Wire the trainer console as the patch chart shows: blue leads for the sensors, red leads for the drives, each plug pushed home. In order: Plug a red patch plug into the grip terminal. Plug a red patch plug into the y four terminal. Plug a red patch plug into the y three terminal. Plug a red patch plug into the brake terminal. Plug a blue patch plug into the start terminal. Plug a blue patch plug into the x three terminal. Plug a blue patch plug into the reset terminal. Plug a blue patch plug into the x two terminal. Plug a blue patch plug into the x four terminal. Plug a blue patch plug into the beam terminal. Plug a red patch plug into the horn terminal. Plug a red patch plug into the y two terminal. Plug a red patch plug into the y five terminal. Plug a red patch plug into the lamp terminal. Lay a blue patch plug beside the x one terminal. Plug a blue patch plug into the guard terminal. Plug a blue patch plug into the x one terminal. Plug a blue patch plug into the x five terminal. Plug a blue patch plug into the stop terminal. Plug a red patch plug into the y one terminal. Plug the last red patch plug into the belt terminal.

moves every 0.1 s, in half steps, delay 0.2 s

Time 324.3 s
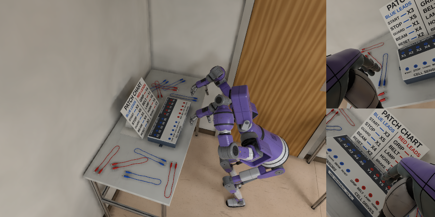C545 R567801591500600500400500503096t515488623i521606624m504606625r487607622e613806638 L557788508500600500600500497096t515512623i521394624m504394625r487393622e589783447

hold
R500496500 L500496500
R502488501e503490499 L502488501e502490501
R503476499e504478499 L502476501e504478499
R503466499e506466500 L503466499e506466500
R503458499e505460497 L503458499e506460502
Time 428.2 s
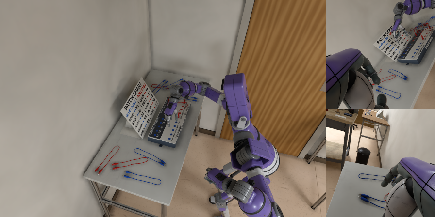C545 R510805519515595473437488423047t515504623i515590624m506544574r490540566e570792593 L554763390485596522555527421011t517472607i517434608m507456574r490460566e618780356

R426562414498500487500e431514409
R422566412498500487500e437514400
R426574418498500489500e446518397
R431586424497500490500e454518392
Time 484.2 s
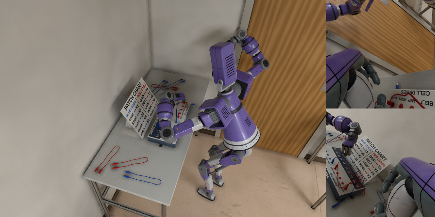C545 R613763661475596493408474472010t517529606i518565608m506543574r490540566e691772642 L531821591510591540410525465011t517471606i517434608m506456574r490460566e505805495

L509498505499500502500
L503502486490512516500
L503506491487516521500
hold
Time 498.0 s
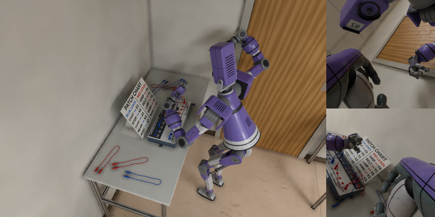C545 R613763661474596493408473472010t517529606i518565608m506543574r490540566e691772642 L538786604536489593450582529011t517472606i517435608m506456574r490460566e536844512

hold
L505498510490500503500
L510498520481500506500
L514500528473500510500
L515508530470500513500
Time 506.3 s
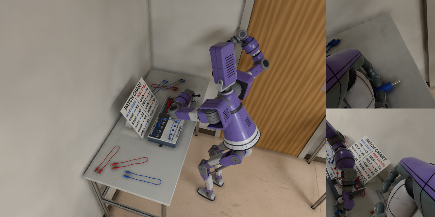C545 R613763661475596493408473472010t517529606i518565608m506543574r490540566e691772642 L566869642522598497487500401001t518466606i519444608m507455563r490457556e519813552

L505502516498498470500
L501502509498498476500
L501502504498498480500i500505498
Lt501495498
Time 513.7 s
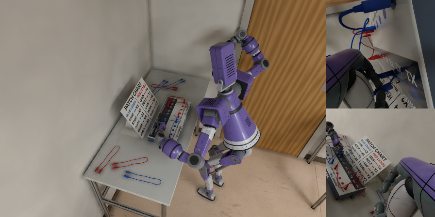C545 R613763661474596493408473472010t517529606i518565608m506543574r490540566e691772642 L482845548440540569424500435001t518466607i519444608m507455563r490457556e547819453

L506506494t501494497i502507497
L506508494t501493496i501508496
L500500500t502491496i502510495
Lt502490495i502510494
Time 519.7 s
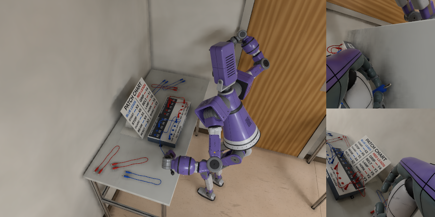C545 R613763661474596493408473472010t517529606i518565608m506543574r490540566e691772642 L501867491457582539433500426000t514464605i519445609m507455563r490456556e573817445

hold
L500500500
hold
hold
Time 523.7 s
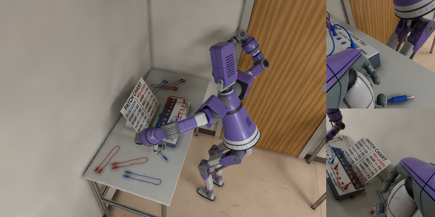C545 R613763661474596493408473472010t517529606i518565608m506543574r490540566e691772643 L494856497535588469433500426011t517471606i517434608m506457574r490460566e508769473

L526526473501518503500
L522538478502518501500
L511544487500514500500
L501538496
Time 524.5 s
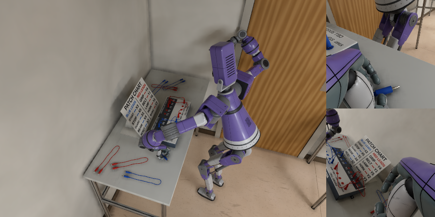C545 R613763661474596493408473472010t517529606i518565608m506543574r490540566e691772643 L500867492529589464422500437011t517471606i517434608m506457574r490460566e507772474

L498502499
hold
hold
hold
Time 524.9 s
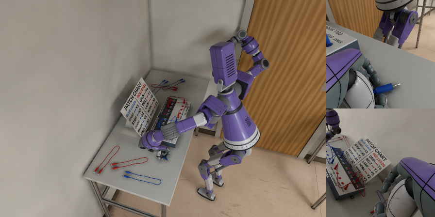C545 R613763661474596493408473472010t517529606i518565608m506543574r490540566e691772643 L499869492529589464422500437011t517471606i517434608m506457574r490460566e507773476

hold
L502500501
hold
L502500501
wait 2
Lt500499500i500502499
Lt501495501i501505500
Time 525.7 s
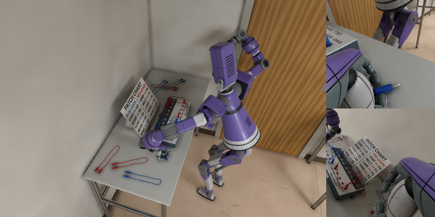C545 R613763661474596493408473472010t517529606i518565608m506543574r490540566e691772643 L500869492529589464422500437011t517471606i517434608m506457574r490460566e507773475

Li501505500
Lt500496500i500505500
Li501505500
Li501505500
Lt500498500i501505500
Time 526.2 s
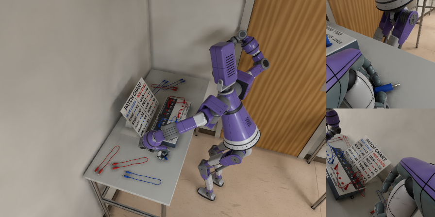C545 R613763661474596493408473472010t517529606i518565608m506543574r490540566e691772643 L500869492529589464422500437004t518467607i518439608m506456574r490460566e507773475

Lt500500499i500502499
Lt501497497i500504497m500500498r500500498
Lt501493496i501506495m500500497r500500497
Li501506496m500500497
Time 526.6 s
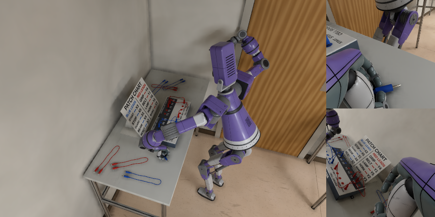C545 R613763661474596493408473472010t517529606i518565608m506543574r490540566e691772643 L500869492529589464422500437002t517466607i519443609m506456574r490460566e507773475

Lt501492497i502508497m500500497r500500497
Lm500500497r500500497
Li501508496m500500497
Lt500491496i500508495m500500497r500500497
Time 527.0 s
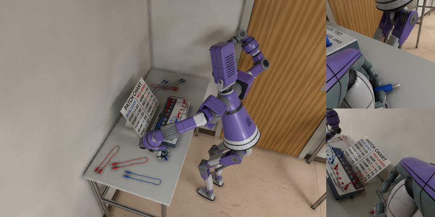C545 R613763661474596493408473472010t517529606i518565608m506543574r490540566e691772643 L500869492529589464422500437000t518465606i519444607m506456571r490460563e507773475

Lt501491496m500500497
Lm500500497r500499497
hold
Lm500499497r500499498
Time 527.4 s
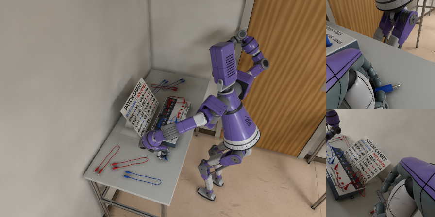C545 R613763661474596493408473472010t517529606i518565608m506543574r490540566e691772643 L500869492529589464422500437000t517465606i519444608m506456567r490460559e507773475

hold
L500496500
L500488500r500499499
L500474500
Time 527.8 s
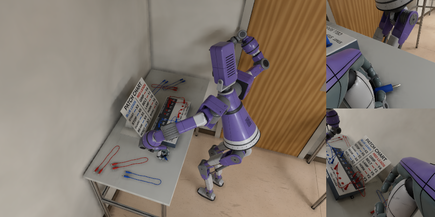C545 R613763661474596493408473472010t517529606i518565608m506543574r490540566e691772643 L500869492529589464422500437000t518465606i519444608m506455563r490458557e507773475

L502458501
L500438500
Re500502500 L500422500500502500500e527472463
L499404504e532472460
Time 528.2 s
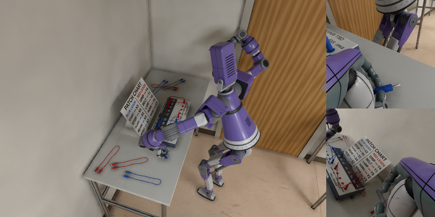C545 R613763661474596493408473472010t517529606i518565608m506543574r490540566e691772643 L500864492529589464422500437001t518465606i519444608m506455563r490458556e509771472

L499390510e534472463
L495380521499504497500e525474475
Re501496496 L492378531499506497500e511470493
L487382544506504502500e504460506
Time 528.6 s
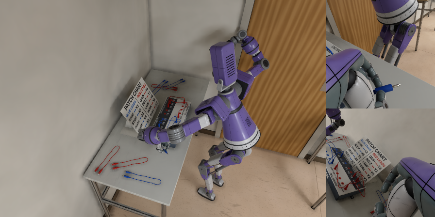C545 R613763661474596493408473472010t517529606i518565608m506543574r490540566e691772643 L499845493528589465422500438000t518465606i519444608m506455563r490458556e515765464

L483394557512504508500e502456511
L484416566527504520500e510480495
L484438573544502532500e523516470
L485462569555500538500
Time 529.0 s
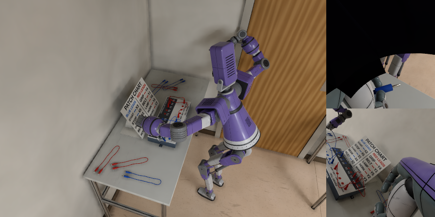C545 R613763661474596493408473472010t517529606i518565608m506543574r490540566e691772642 L497822501524591467420500440000t518465606i519444608m506455563r490458556e518758463

L485480563558500541500
L485494558560502541500
L485502558560500541500e525662481
L485506556558500541500e527652501
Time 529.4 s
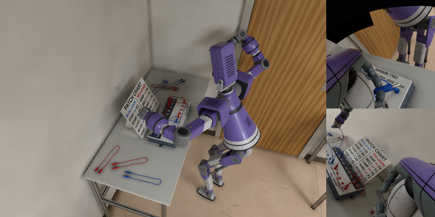C545 R613763661474596493408473472010t517529606i518565608m506543574r490540566e691772642 L493813516500600500419500442000t518465606i519444608m506455563r490458556e523767456

L485508556558500541500e535638510
L486514559558500541500e540626518
L485524564558500541500
L484540566556500540500
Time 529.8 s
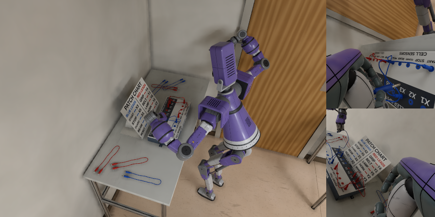C545 R613763661474596493408473472010t517529606i518565608m506543574r490540566e691772642 L488813530472587540419500442000t518465606i519444608m506455563r490458556e528798454

L484560566556500540500
L488574549542498531500
L493580527525498519500
L497568509510500508500
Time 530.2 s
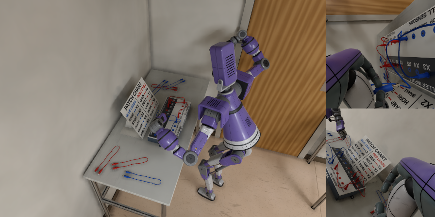C545 R613763661474596493408473472010t517529606i518565608m506543574r490540566e691772642 L484819544451554569418500442000t518465606i519444608m506455563r490458556e539823461

L501548503
L503526499
L503510499
hold
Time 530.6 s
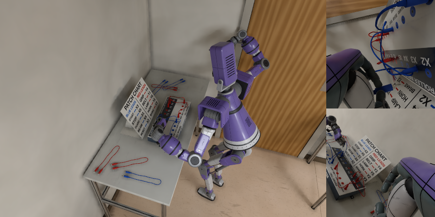C545 R613763661474596493408473472010t517529606i518565608m506543574r490540566e691772642 L483832548447541574419500442000t518465606i519444608m506455563r490458556e547833467

hold
L501510498
L501520496
L502534494
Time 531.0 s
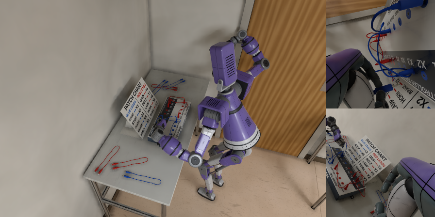C545 R613763661474596493408473472010t517529606i518565608m506543574r490540566e691772642 L483834548447541574419500442000t518465606i519444608m506455563r490458556e548834467

L504542495
L503540497
L501528498
L498514499
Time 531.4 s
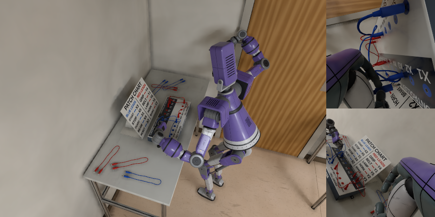C545 R613763661474596493408473472010t517529606i518565608m506543574r490540566e691772642 L484841547447541574419500442000t518465606i519444608m506455563r490458556e551835468

hold
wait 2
L500502500
L499504502
L499508502
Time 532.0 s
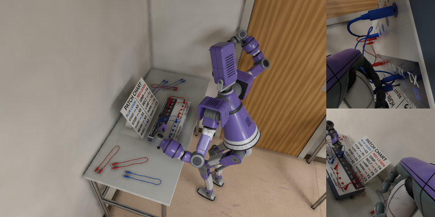C545 R613763661474596493408473472010t517529606i518565608m506543574r490540566e691772642 L484843547447541574419500442000t518465606i519444608m506455563r490458556e552836468

L500510500
L500512500
L500510500
L497508501
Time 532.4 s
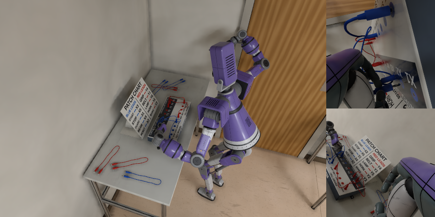C545 R613763661474596493408473472010t517529606i518565608m506543574r490540566e691772642 L484845547447541574419500442000t518465606i519444608m506455563r490458556e552837469

L497506501
hold
L500504500
L500504500
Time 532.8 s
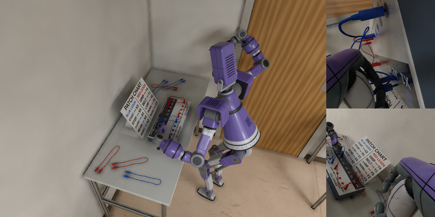C545 R613763661474596493408473472010t517529606i518565608m506543574r490540566e691772642 L483846547447541574419500442000t518465606i519444608m506455563r490458556e552837469

hold
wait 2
L500510500t501487493i503513492
L500518500t501484491i503516490
L500524500r500499500
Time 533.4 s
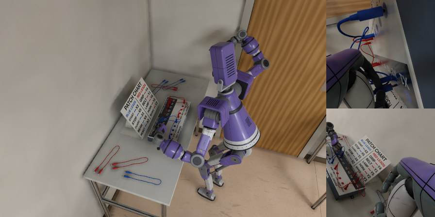C545 R613763661474596493408473472010t517529606i518565608m506543574r490540566e691772642 L483847547447541574419500442000t518465606i519444608m506455563r490458556e552837469

L500524500t502483490
L501526498i503517489
L501528498t505484491i503517488
hold
